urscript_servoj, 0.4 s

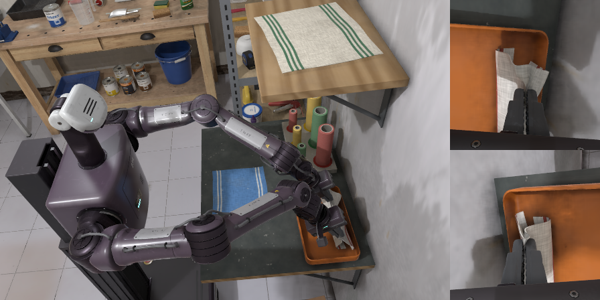R joints 104 11 -125 59 -48 2 55, 743 -110 75, 53 0 -85, -85 1 -53, 2. L joints 101 -2 -124 47 -51 5 57, 744 32 73, 52 0 -85, 85 -2 52, 3. Torso joints 643. Base. Camera 472 -677 1114, -5 69 -72, 99 -5 -12
servoj([1.8078, 0.1866, -2.1773, 1.0274, -0.8453, 0.0345, 0.9654]) # right
rq_move(250) # right
servoj([1.7552, -0.0350, -2.1719, 0.8233, -0.8912, 0.0876, 0.9889]) # left
rq_move(249) # left
set_torso([0.643])
set_base([0.000, 0.000, 0.0000])

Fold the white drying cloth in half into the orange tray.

servoj([1.8046, 0.2315, -2.1702, 1.1359, -0.8341, -0.0487, 1.0088]) # right
rq_move(255) # right
servoj([1.7605, 0.0274, -2.1553, 0.9653, -0.8742, -0.0062, 1.0346]) # left
rq_move(255) # left
set_base([0.000, 0.000, -0.0004])
